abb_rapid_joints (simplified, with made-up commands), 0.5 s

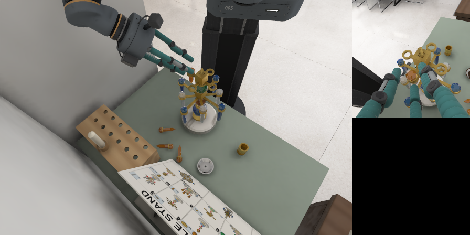R joints -5 66 50 93 -18 102 -49, 376 -123 271, -15 74 -66, 81 47 35, 37. Torso joints 873. Base. Camera 792 -33 706, -48 -17 -86, -21 97 -7
MoveAbsJ [-5.4,65.9,49.8,93.0,-18.1,102.4,-48.8], v10, fine, tool0;
g_MoveTo 37.3;
Set_torso [872.6];
Set_base [0.0,0.0,0.0];

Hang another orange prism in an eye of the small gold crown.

MoveAbsJ [0.8,59.9,47.2,89.1,-22.5,111.3,-51.6], v100, fine, tool0;
